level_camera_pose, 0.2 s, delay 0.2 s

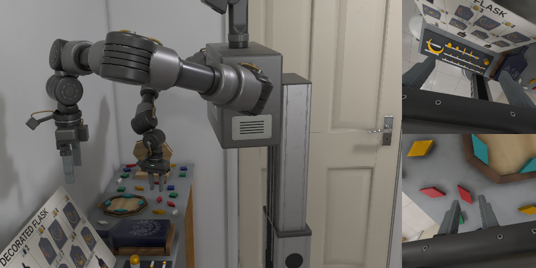R -203 755 1724, -1 100 0, -92 -1 39, 32. L -337 419 1087, 0 100 0, -10 0 99, 110. Base. Camera 814, -1 29 96, 100 3 0
R449689681499600500408499539032 L416605522500600500490500599110 B500500500

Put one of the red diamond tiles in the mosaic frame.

R451697681500600500408500539032
